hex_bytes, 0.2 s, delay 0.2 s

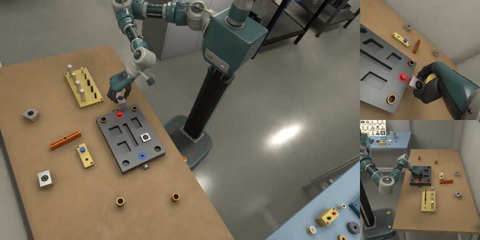R -76 879 674, 0 100 0, -86 0 -51, 24, tips 15 27 124, 23 66 125, 6 66 125, -10 43 55, -22 42 51. Base. Camera 980, 18 81 55, 98 -21 0

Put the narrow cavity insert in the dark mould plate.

9D277C83D8008007EFE5E800800800800800800800800800800800800800800800800800800
